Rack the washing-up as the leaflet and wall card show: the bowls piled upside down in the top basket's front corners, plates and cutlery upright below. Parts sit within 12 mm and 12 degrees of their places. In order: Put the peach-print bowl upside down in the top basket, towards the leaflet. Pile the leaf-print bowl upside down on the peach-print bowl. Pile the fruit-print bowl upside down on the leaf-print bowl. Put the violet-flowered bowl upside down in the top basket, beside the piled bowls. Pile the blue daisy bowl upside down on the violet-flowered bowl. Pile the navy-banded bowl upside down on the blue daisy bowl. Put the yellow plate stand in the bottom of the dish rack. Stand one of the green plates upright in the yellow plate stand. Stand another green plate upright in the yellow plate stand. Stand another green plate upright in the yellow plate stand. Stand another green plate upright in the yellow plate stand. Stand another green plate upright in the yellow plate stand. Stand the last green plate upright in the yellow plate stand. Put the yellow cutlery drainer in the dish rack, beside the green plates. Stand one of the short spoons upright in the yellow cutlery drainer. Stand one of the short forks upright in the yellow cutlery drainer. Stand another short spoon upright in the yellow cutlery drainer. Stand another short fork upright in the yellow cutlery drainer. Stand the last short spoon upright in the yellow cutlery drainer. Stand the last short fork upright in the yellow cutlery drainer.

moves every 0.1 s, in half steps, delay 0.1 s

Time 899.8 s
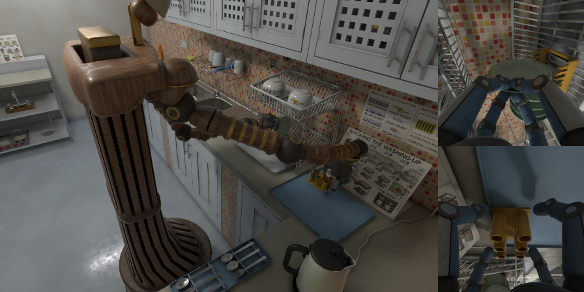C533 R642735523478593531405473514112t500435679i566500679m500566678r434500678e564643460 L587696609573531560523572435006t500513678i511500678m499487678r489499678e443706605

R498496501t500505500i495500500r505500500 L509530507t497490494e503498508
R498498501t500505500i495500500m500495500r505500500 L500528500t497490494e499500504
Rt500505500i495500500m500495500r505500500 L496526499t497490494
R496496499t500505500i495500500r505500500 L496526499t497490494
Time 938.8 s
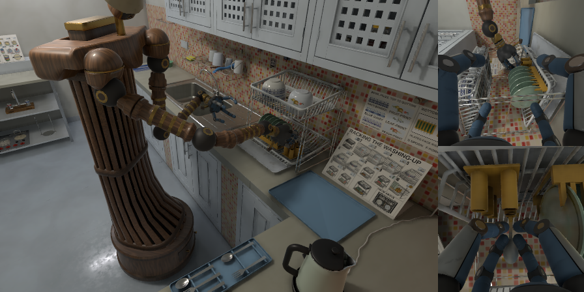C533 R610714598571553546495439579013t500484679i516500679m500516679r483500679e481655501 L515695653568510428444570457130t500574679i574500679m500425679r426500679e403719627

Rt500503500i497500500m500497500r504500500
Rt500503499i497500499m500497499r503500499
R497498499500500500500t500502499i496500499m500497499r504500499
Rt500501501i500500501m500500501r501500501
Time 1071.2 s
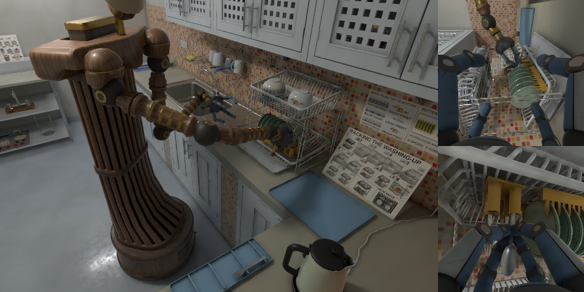C533 R602714593551555566465444575007t500489678i510500677m499515680r487501679e482647491 L515695653568510428444570457130t500574679i574500679m500425679r426500679e403719627

R501500496501472497500t500504498r506500497
R498500494501472496500
R498500494501472496500
R496502495504482492500
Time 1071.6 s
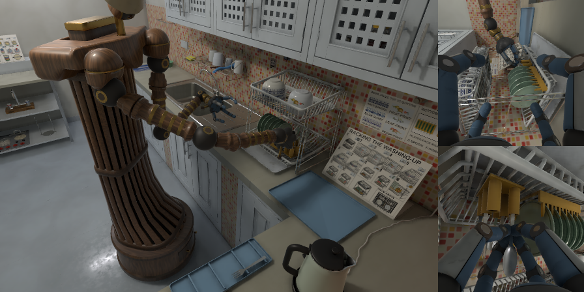C533 R603714592537554576448444565006t500490678i510500676m499516680r487501679e482652502 L515695653568510428444570457130t500574679i574500679m500425679r426500679e403719627

R490506497507492489500
R488508491507498489500
R490506489507500489500m499493497r504499498
R491504493505502492500t500501499m500497499r502500499
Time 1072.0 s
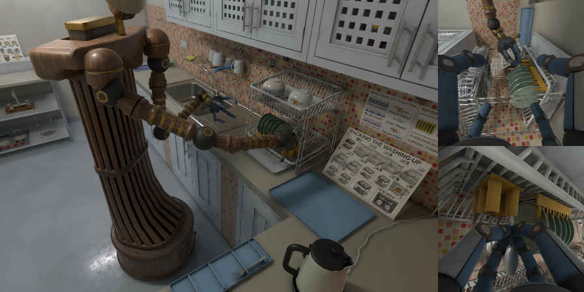C533 R601715591535548580440446559007t500490678i510500676m499516680r487502679e480658501 L515695653568510428444570457130t500574679i574500679m500425679r426500679e403719627

Rt500499500i501500500m500501500r499500500
Rt500498500i502500500
Rt500498500i503500500m499501499r498500499
Rt500497500i503500500m499502499r498500499
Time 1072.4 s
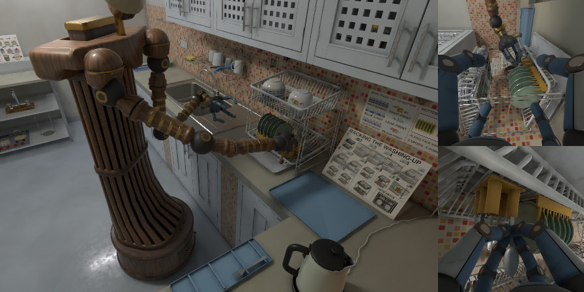C533 R601716591537546581439446558010t500488678i510500676m500518681r485502680e479659500 L515695653568510428444570457130t500574679i574500679m500425679r426500679e403719627

Rt500494500i506500500m500505499r495499499
Rt500488500i513500502m500510499r490499500
Rt500484500i518500502m500513499r486499500
Rt500487501m500509500
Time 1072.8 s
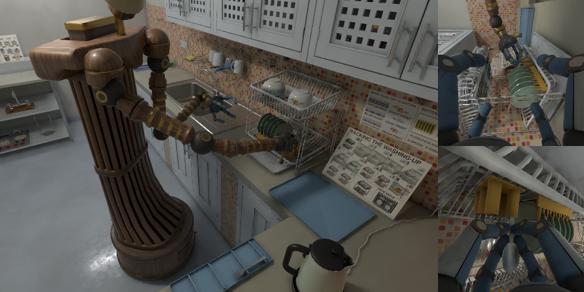C533 R601716591537546581439446558025t500479678i519500677m499524679r479501679e479659500 L515695653568510428444570457130t500574679i574500679m500425679r426500679e403719627

Ri509500501r492499500
hold
Ri501500501
hold
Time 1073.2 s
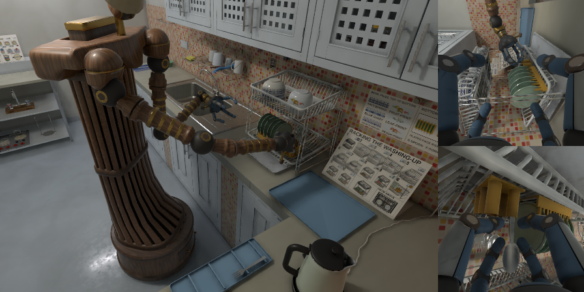C533 R601716591537546581439446558042t500469679i531500679m499531679r469500679e479659500 L515695653568510428444570457130t500574679i574500679m500425679r426500679e403719627

R496496499
hold
R495496498t500498500i502500500m501502500r498500500
R490496484
R483496470
R480496463t500497500i503500500m500503500r497500500
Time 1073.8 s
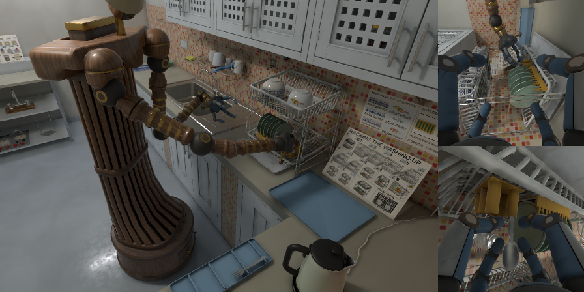C533 R599716588537546581439446559045t500467679i532500679m500532679r467500679e477660495 L515695653568510428444570457130t500574679i574500679m500425679r426500679e403719627

R481494464t500498500m500502500r498500500
R484494474501504502500t500493500i507500500m500507500r493500500e488500468
R488494483499512503500t500499500i502500500m500502500r498500500
R490494491499518504500t500494500i506500500m500507500r494500500
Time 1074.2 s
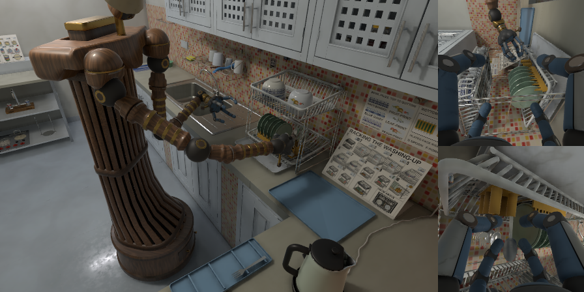C533 R597715582541547579443446562055t500462679i537500679m500537679r463500679e474661486 L515695653568510428444570457130t500574679i574500679m500425679r426500679e403719627

R491492499500522506500t500499499i502500500m500502499r498500500
R492492503498524507500t500493500i507500500m500507500r493500500
R492494503498524507500t500499500i502500500m500502500r498500500e513452472
R494494502500520506500t500494500i507500500m500507500r494500500e522436479
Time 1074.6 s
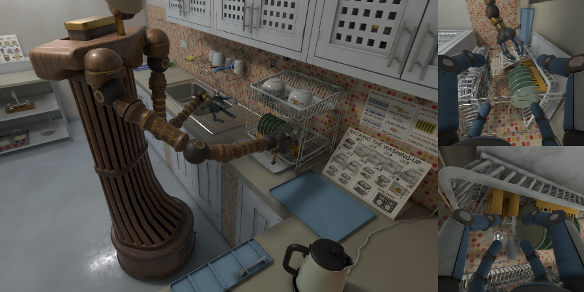C533 R596714582552549570458444571064t500458679i542500679m500542679r458500679e474654478 L515695653568510428444570457130t500574679i574500679m500425679r426500679e403719627

R494494502499518504500t500490500i510500500m500510500r490500500
R492494503499516504500t500497500i501500500m500501500r499500500
R487494511500510506500t500497500i504500500m500504500r496500500e512472504
R489494510499508504500t500494500i507500500m500507500r493500500e481550501
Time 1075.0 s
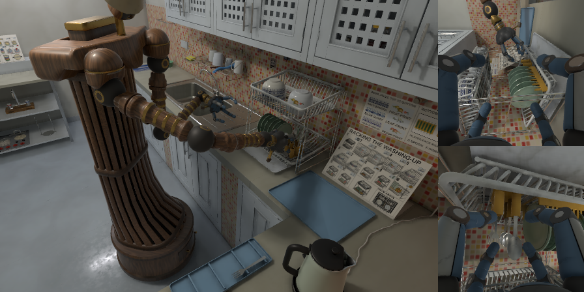C533 R595713583557551564468442575074t500453679i546500679m500546679r453500679e479640476 L515695653568510428444570456130t500574679i574500679m500425679r426500679e403719627

R497496497499512503500t500487500i514500500m500514500r486500500e468578499
R500494489499512503500t500483500i517500500m500517500r483500500
R497494497501510502500m500513500r487500500
R496496501501514502500t500500499i501500500m500501500r499500500
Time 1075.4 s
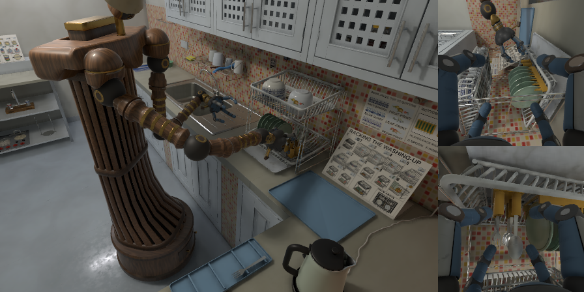C533 R595713583561553559476442578107t500436679i563500679m500563679r437500679e474651476 L515695653568510428444570457130t500574679i574500679m500425679r426500679e403719627

R495496504499520504500t500499500i502500500m500502500r498500500
R496492506500524506500t500495500i505500500m500505500r495500500
R498492505499522504500t500488500i512500500m500512500r488500500
R505496507499518503500t500496500i504500500m500504500r496500500
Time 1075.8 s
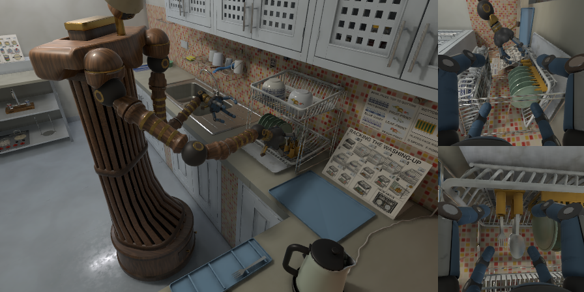C533 R595712583567556549491441580116t500432679i567500679m500567679r432500679e471661479 L515695653568510428444570457130t500574679i574500679m500425679r426500679e403719627

R513500512499512503500t500495500i506500500m500506500r494500500
R518502515499508503500t500492500i509500500m500509500r492500500
R523500515500504500500t500491500r490500500
R525500516r493500500
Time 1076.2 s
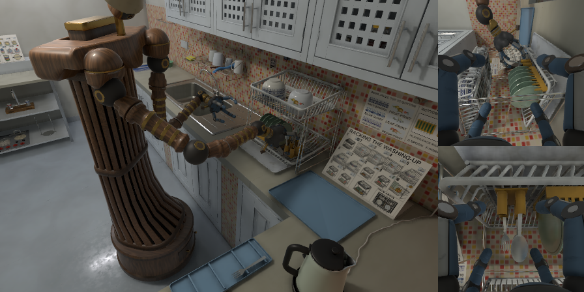C533 R600713586569557544497442581134t500423679i577500679m500577679r424500679e473661486 L515695653568510428444570457130t500574679i574500679m500425679r426500679e403719627

R525498516
R517498513t500499500
R506498504
hold
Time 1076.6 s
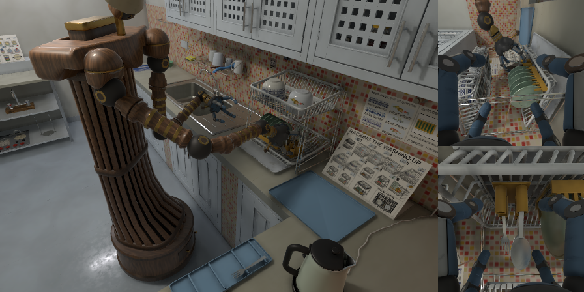C533 R604713589569557544497442581139t500421679i579500679m500579679r421500679e476659491 L515695653568510428444570457130t500574679i574500679m500425679r426500679e403719627

hold
hold
hold
R504508505
R510516509
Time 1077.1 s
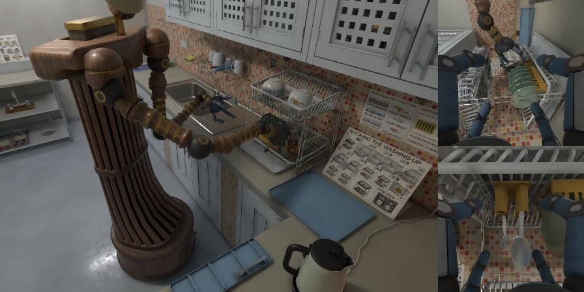C533 R604713589569557544497442581139t500421679i579500679m500579679r421500679e476659492 L515695653568510428444570457130t500574679i574500679m500425679r426500679e403719627

R512518510500498500500
R514516510
R515516512
R513514512e514486533
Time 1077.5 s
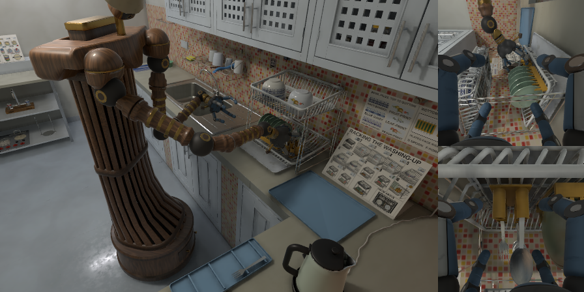C533 R608718592569557545496442581139t500420679i579500679m500579679r421500679e479658498 L515695653568510428444570457130t500574679i574500679m500425679r426500679e403719627

R512510509e513486529
R508506505
R503504501
hold
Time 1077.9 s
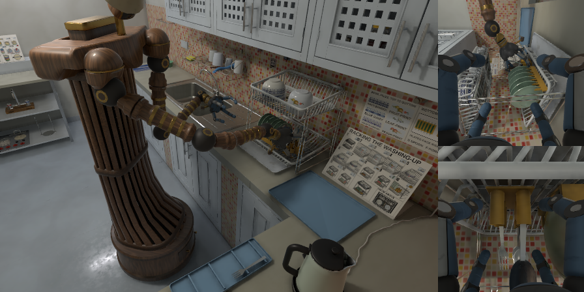C533 R611720594569557545496442581139t500420679i579500679m500579679r421500679e480657502 L515695653568510428444570457130t500574679i574500679m500425679r426500679e403719627

hold
Rt500503500i498500500m500498500r503500500
Rt500509500i492500500m500492500r508500500
Rt500512500i488500500m500488500r512500500
Rt500511500i488500500m500488500r512500500
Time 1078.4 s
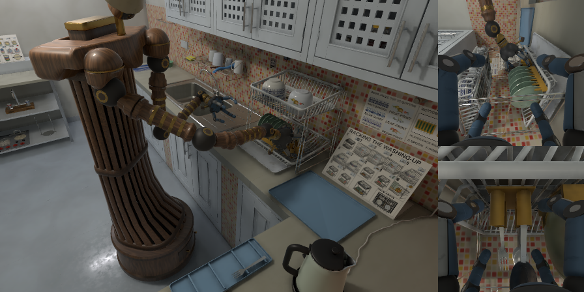C533 R611720594569557545496442581125t500428679i573500679m500573679r427500679e480657502 L515695653568510428444570457130t500574679i574500679m500425679r426500679e403719627

Rt500511500i488500500m500488500r512500500
Rt500502500i499500500m500499500r501500500
Rt500504499i494500499m500494499r506500499
Rt500506499i491500499m500491499r509500499
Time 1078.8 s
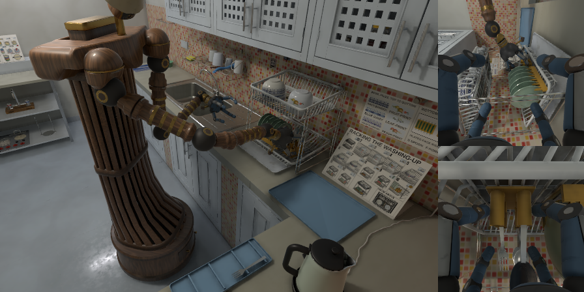C533 R611720594569557545496442581110t500436679i565500679m500565679r435500679e480657502 L515695653568510428444570457130t500574679i574500679m500425679r426500679e403719627

Rt500508499i489500498m500489498r511500498
Rt500507499i491500499m500491499r509500499
Rt500508499i490499498m500493499r507500499
Ri489497499
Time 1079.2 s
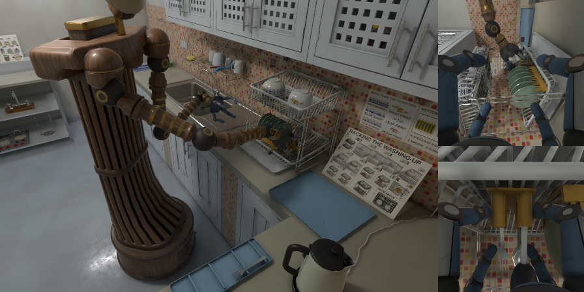C533 R611721594569557544496442581094t500440678i560502678m500554677r447500677e480657502 L515695653568510428444570457130t500574679i574500679m500425679r426500679e403719627

Rm500496500
Ri491495499m500499500
Rt500504500i493495499m500502501r498500501
Rt500503500i495495499m500504501r496500501
R497496497t500502500i496495499m500505501r495500501
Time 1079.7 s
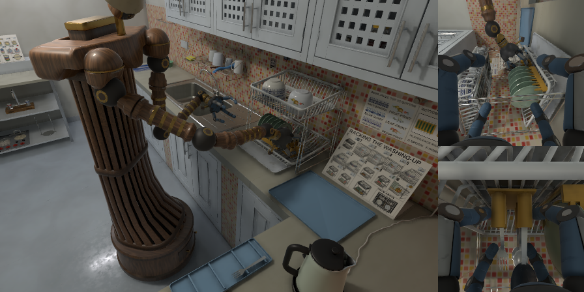C533 R611721594569557545496442581091t500440679i559503679m500552678r448500677e480657502 L515695653568510428444570457130t500574679i574500679m500425679r426500679e403719627

Ri497496500m500504501
Ri497497500m500504501r497500501
R497496497t500505499i494497499m500500499r501500500
R498496494t500506499i490496498m500496499r504500499
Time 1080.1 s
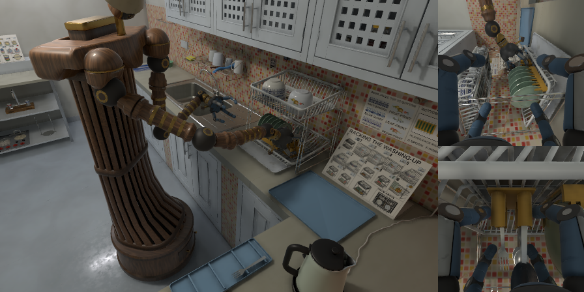C533 R611720594569557545496442581097t500440679i561501679m500556679r444500679e480657502 L515695653568510428444570457130t500574679i574500679m500425679r426500679e403719627

Rt500507499i489496498m500494499r506500499
R495496493
R495496493t500505499i491496499m500499500r501500500
R495498493t500504499i493496499m500503500r497500500
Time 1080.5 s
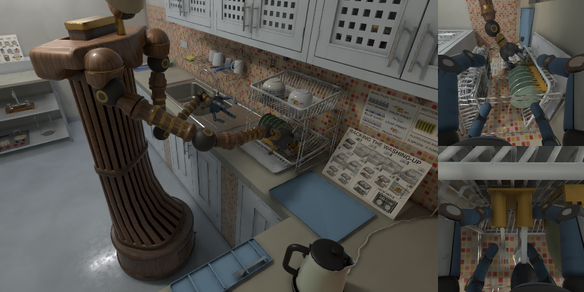C533 R611720593569557545496442581090t500441679i560502679m500551678r449500678e480657501 L515695653568510428444570457130t500574679i574500679m500425679r426500679e403719627

R494498494t500503499i495496499m500504500r496500500
R494496494t500502500m500505501r495500501
R495496493498500501500i496497500r496500501
R494498496i495497499m500501500r499500500
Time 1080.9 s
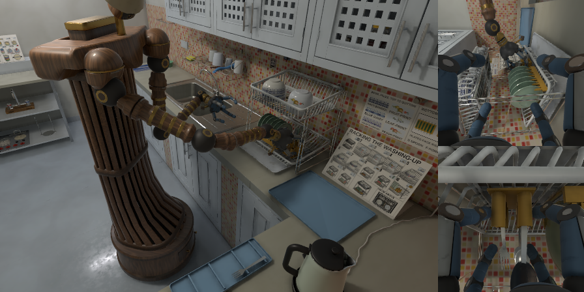C533 R611720592569558544496442581096t500440679i561501679m500556678r444500678e480657500 L515695653568510428444570457130t500574679i574500679m500425679r426500679e403719627

Rt500505499i492498499m500498500r502500500
Rm500497499
Rm500498500
Rt500503499i495495499m500501500r499500500
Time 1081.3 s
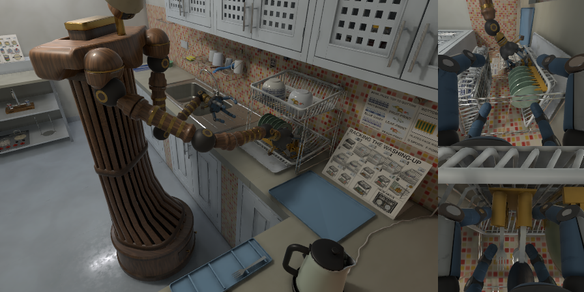C533 R610720592569558544496442581093t500441679i560503679m500554678r446500678e480657500 L515695653568510428444570457130t500574679i574500679m500425679r426500679e403719627

Rt500504499i494495499m500501500r500500499
R499498496t500507499i489494498m500496499r505500499
Ri488494498m500494499r506500499
Rt500507498
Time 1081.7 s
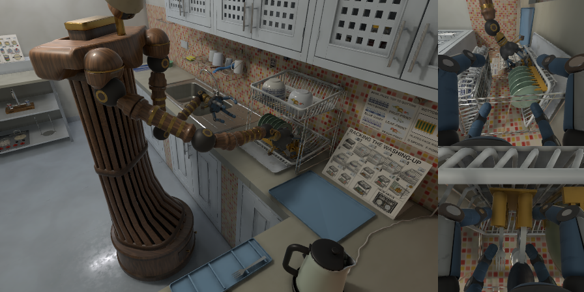C533 R610721592568558544496442581090t500442679i559504679m500552677r449500677e480657500 L515695653568510428444570457130t500574679i574500679m500425679r426500679e403719627

R498496494t500507498
R497496492t500505499i492492498m500501500r499500500
R497496491t500503500i495492499m500504501r496500501
R495498491t500502500i497492499m500505501r495500501
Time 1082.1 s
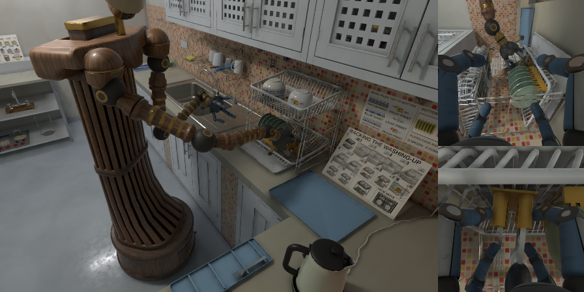C533 R610720592568558545496442581088t500442679i557505679m500550677r450500677e480657500 L515695653568510428444570456130t500574679i574500679m500425679r426500679e403719627

R495498491t500501500i498493500m500505501r495500501
R495500491t500502499m500504500
Rt500503499i496493499m500501500r499500500
Rt500505499i491493498m500496499r504500499
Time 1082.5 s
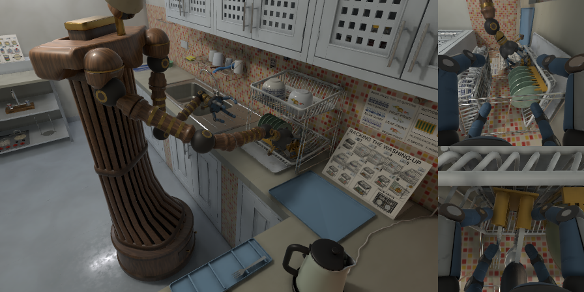C533 R610720591568558545496442581092t500443678i558504679m500555678r446500678e479657498 L515695653568510428444570457130t500574679i574500679m500425679r426500679e403719627

Ri490496498m500494499r506500499
Rt500505499m500494499
Rt500507499i488496498m500494499r506500499
Rt500504499i493495499m500499500r501500500
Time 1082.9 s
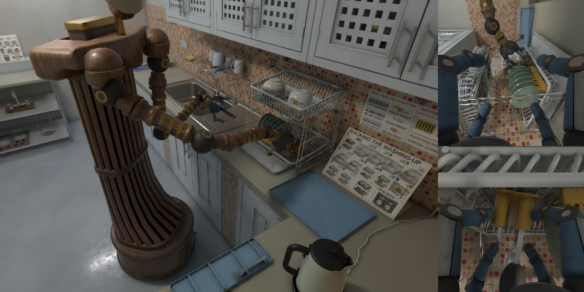C533 R610721591568558545496442581084t500445678i556505678m500549677r451500677e479657498 L515695653568510428444570457130t500574679i574500679m500425679r426500679e403719627

Rt500503500i495494500m500502501r497500501
R497496499499500498500t500501500i497496500r497500501
R496496501t500501500i499498500m500501500r499500500
R495498504t500500499i500501499m500499499r502500499
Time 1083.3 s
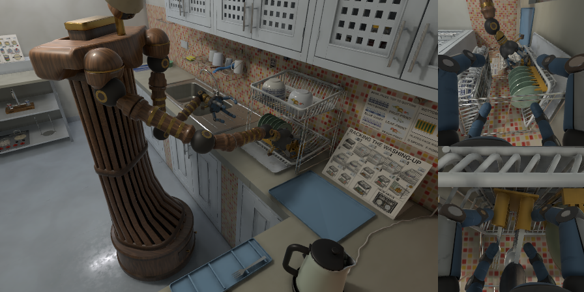C533 R609720591569558544496442581086t500444679i557505679m500550678r450500678e479657498 L515695653568510428444570457130t500574679i574500679m500425679r426500679e403719627

Rt500499499i501501499m500499499r501500499
R495498504t500500499i499500500
R495498504t500499500i499500500m500501500r499500500
Rt500497500i502500500m500504500r497500500
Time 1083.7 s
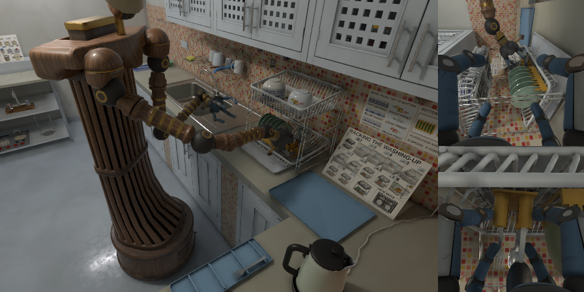C533 R609721592569558544496442581086t500444678i559506679m500549677r451500677e479658499 L515695653568510428444570457130t500574679i574500679m500425679r426500679e403719627

R496498501t500494501i506497500m500511501r489500501
Ri506496500m500511501r489500501
Ri504496501r490500502
Rt500498500i501497500m500505501r494500501
